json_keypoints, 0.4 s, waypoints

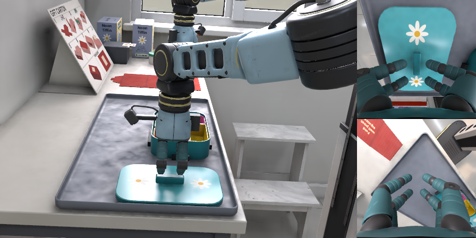R 379 -273 125, 0 0 -100, -70 71 0, 19, tips 18 -16 130, 19 19 131, -19 15 131, -19 -16 131. L 414 203 40, 0 0 -100, -1 -100 0, 30, tips 19 23 109, 19 -23 109, -19 -23 109, -19 23 109. Base. Camera 447 908 422, -6 -93 -36, -100 4 6
{"right": {"points": [379.1, -273.2, 244.9, 393.1, -286.8, 124.9, 365.6, -259.1, 124.9], "thumb": [18.5, -16.2, 129.8], "index": [18.6, 19.1, 131.0], "middle": [-18.6, 15.3, 131.1], "ring": [-18.6, -15.6, 130.9]}, "left": {"points": [413.5, 202.9, 159.6, 413.3, 177.9, 39.7, 413.9, 227.5, 39.6], "thumb": [18.5, 22.6, 109.5], "index": [18.6, -23.2, 109.4], "middle": [-18.6, -22.9, 109.0], "ring": [-18.6, 23.4, 108.9]}, "base": [0.0, 0.0, 0.000]}

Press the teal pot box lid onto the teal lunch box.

{"right": {"points": [379.1, -273.1, 244.9, 393.0, -286.7, 124.9, 365.6, -259.1, 124.9], "index": [18.6, 19.4, 131.0], "middle": [-18.6, 15.2, 131.1], "ring": [-18.6, -15.5, 131.0]}, "left": {"points": [412.8, 202.5, 130.2, 412.3, 177.5, 10.3, 413.3, 227.1, 10.2], "thumb": [18.5, 22.7, 109.4], "index": [18.6, -23.3, 109.3], "middle": [-18.6, -23.0, 108.9], "ring": [-18.6, 23.5, 108.8]}, "base": [0.1, 0.1, 0.000]}
